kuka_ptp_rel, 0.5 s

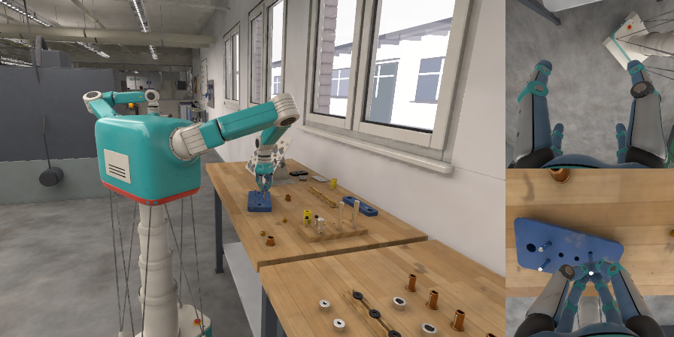R joints 103 69 -117 117 -83 56 51, 403 -292 90, 1 0 -100, -99 -16 -1, 2, tips 0 -6 124, 9 0 123, 0 9 124, -7 0 123. L joints 67 109 -46 129 -63 94 -48, 290 400 278, 0 0 -100, 0 -100 0, 126, tips 0 73 123, 73 0 123, 0 -73 123, -73 0 123. Torso joints 501. Base. Camera -614 -1068 529, 74 62 -26, 64 -77 1

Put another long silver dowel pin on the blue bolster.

R: PTP_REL {A1 -1.64, A2 -1.54, A3 0.41, A4 -2.65, A5 2.56, A6 0.53, A7 -2.51}
R: GRIP(0.0)
R: SET_thumb({thumb_x 0.0, thumb_y -1.0, thumb_z 1.0})
R: SET_ring({ring_x -1.1, ring_y 0.0, ring_z 0.1})
L: PTP_REL {A1 0.02, A2 0.00, A3 0.02, A4 0.04, A5 0.02, A6 0.02, A7 0.05}
